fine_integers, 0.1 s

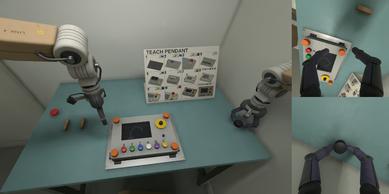R 480 -443 21, 0 0 -100, 76 64 0, 33, tips 0 -26 146, 0 24 147. L 403 207 131, -1 0 -100, 87 50 -1, 61, tips 0 39 146, 0 -38 147. Base. Camera 101 4 568, 69 5 -72, 7 -100 0
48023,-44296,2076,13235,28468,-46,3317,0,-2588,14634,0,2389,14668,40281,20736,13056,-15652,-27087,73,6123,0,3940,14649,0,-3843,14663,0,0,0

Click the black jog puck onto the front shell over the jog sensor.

47796,-43587,3595,13177,28501,-36,1742,0,-2186,14531,0,1828,14574,40282,20720,13061,-15649,-27082,75,6149,0,3989,14652,0,-3917,14665,-6,12,1
